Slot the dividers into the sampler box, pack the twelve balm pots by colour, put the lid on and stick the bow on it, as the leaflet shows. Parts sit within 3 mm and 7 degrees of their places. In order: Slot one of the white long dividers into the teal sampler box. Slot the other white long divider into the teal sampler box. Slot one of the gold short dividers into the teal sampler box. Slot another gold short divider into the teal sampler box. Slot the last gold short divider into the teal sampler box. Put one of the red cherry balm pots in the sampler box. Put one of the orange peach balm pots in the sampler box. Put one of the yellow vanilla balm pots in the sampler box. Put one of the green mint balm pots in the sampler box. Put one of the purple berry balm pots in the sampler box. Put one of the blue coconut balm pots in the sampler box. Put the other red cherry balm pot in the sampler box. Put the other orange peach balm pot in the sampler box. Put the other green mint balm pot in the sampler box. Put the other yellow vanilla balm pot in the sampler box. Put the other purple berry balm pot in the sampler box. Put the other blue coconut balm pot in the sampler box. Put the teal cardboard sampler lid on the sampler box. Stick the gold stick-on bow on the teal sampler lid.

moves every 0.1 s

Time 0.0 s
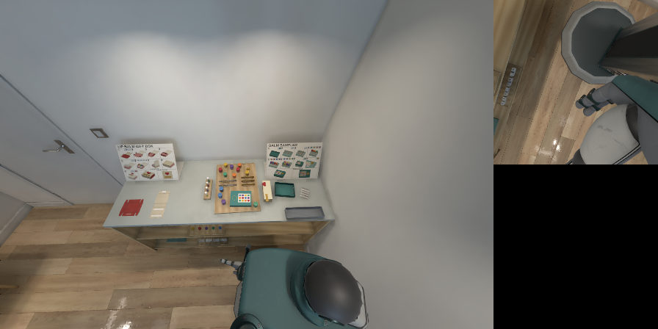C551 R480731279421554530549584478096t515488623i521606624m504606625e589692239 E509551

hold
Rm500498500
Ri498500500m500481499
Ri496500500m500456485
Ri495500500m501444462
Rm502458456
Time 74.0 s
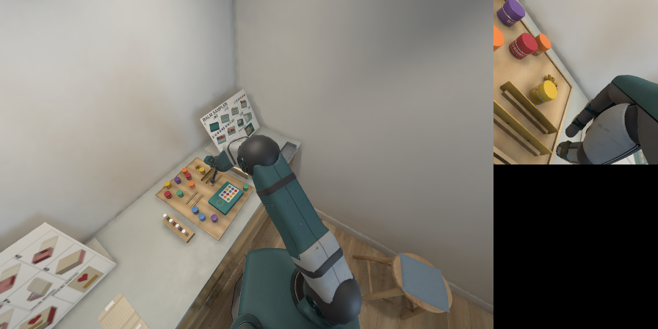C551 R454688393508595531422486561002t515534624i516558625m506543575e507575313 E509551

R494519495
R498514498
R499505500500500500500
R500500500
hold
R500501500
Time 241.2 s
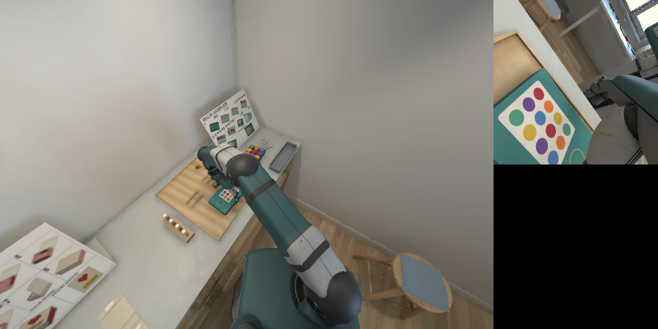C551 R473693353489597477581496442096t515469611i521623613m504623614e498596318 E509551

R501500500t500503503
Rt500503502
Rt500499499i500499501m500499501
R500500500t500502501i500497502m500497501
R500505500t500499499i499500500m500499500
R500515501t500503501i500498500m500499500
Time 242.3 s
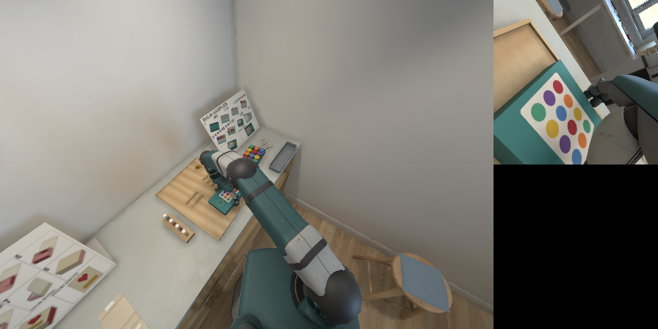C551 R473701353489597477581496441096t515473614i521621615m504621616e498602319 E509551

Rt500503502i500493505m500495504
Rt500505503i500493505
Rm500495504
Rt500503502m500497502
R500500500500500500500i500495502m500499500
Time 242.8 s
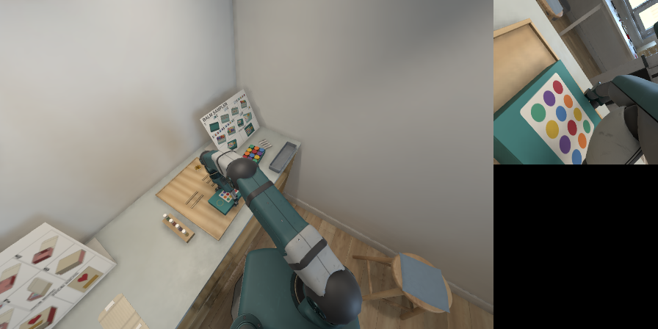C551 R473701353489597477581496441096t515477617i521616619m504616620e498602319 E509551

Rt500502501i500493503m500498500
Rt500502500
Rt500504501i500493503m500497501
Rt500505501
Rm500498501
Rt500503502i500493503
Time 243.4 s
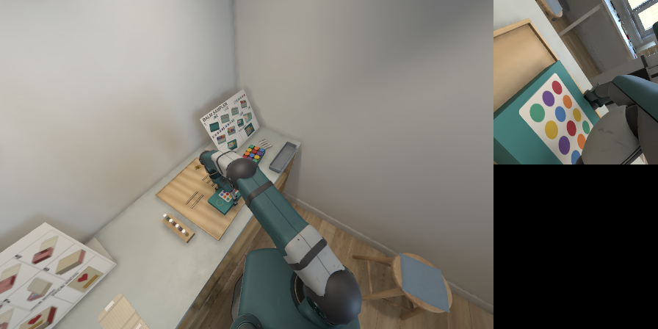C551 R473701353489597477581495441096t515480618i521612620m504612621e498602319 E509551

Rt500504502i500492503m500499501
Rt500505502m500498501
R501498501
R501485500t500506502i500490503
R501468500t499507502i500489504m500498500
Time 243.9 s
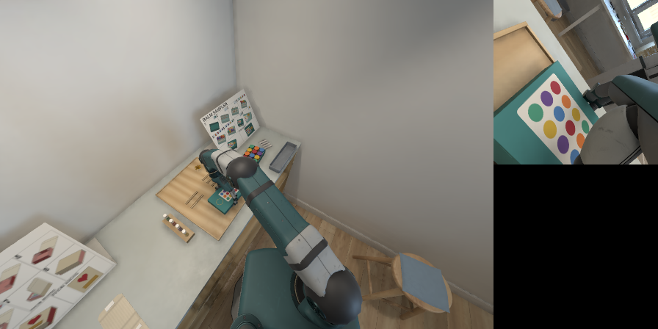C551 R473697353489597477581495441096t516481619i522612621m504611622e498600319 E509551

R501452500
R500446499500498502500t499508502i499488504m500497500
R496450494499492507500
R491461489499485512500
R487478486499480516500
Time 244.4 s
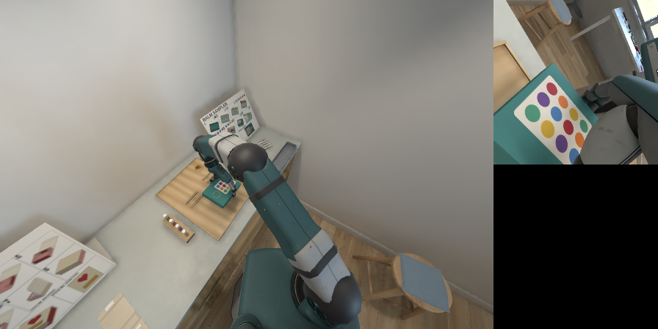C551 R470674350480595475588506453096t515483619i521612621m504611621e501581313 E509551

R485492486499477517500t500507502m500495501
R485499486499476517500
R485500486499475517500
R486500485500475516500
R486500486500475515500
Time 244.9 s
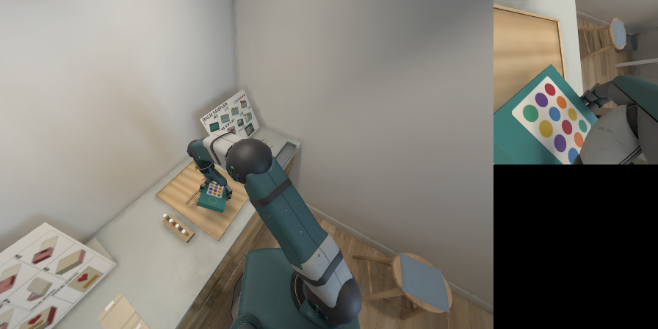C551 R462674342467586462594533493096t516483620i521612621m504611621e502570305 E509551

R485500486501474515500
R485500487501474514500
R485500487501474514500t498506501m500494502
R485500486502473513500
R484500486502473512500
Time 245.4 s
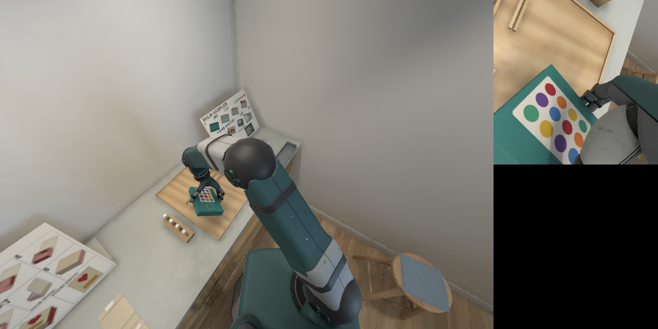C551 R454674334468579448576554536096t515483620i521612621m504611622e502564298 E509551

R484500486503473512500
R485500486503473511500
R485499485503473510500
R484499486504473510500
R484500486505472510500
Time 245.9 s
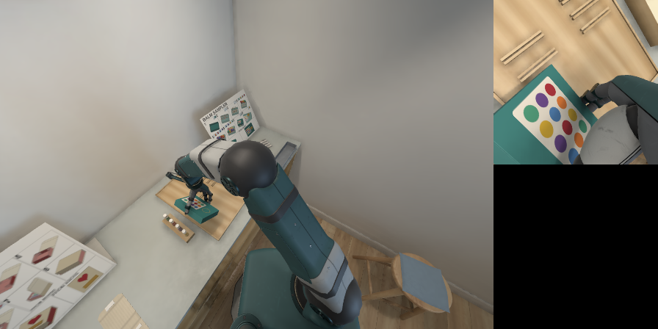C551 R446674327481578440539562568096t515483619i521612621m504611622e501560292 E509551

R484500486505472509500
R484499485505472509500
R484499485506472508500
R484499485506472508500t498505501m500493501
R483499485507473507500
